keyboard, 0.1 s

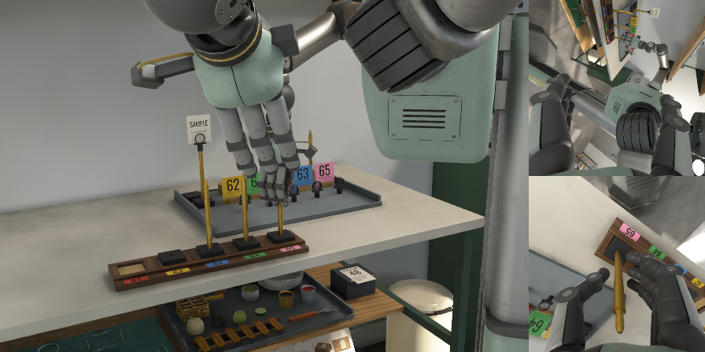R 26 396 1247, 0 100 0, -47 0 -88, 25, tips 0 -20 145, 23 22 146, 0 23 146, -23 22 147. L -5 77 590, 17 47 86, -9 -87 49, 126, tips 0 76 145, 23 -74 147, 0 -74 147, -23 -74 147. Base. Camera 527, -1 27 96, 100 3 0

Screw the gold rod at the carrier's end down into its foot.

R> q2 x1
